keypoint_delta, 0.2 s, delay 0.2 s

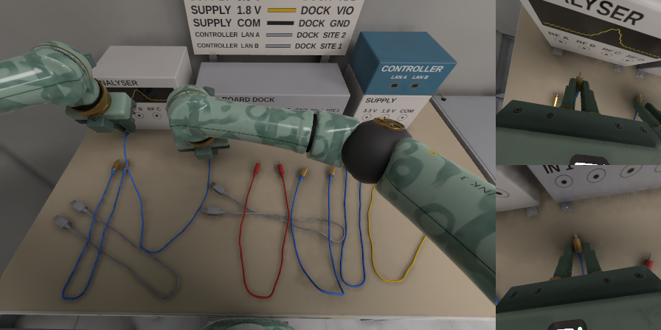R -100 445 376, -3 92 40, 100 -1 10, 22. L -292 387 399, -2 92 40, 100 1 2, 11. Base. Head 0 54. Camera 472, 0 80 59, 100 0 0

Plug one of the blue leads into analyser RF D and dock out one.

R499512506500500500500500500 L500500500490500500511500500 B500500500 E500499
